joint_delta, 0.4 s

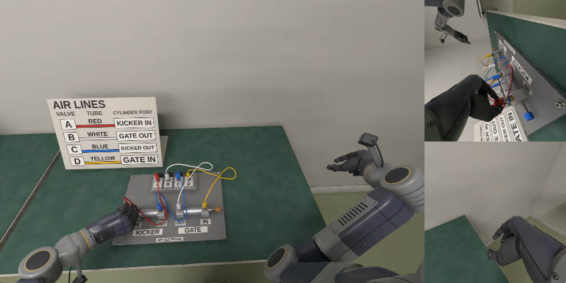R joints -4 21 55 119 10 -90 16, 443 -404 213, 47 33 -82, 57 -82 0, 14, tips 15 27 125, 15 67 126, 7 44 74, -10 40 66, -21 39 60. L joints -45 -44 51 104 111 -46 -161, 384 252 87, 88 -4 -47, 0 100 -8, 2, tips 16 -34 124, 16 -58 125, 7 -44 68, -10 -41 60, -21 -40 54. Torso joints 685. Base. Camera 111 -4 696, 68 -3 -74, -5 -100 0

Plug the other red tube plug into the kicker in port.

R500500500500499500500499t500500500i500500500m500500500r500500500l500500500 L502505498491500497493498t500496499i500504499m500500499r500500499l500499500
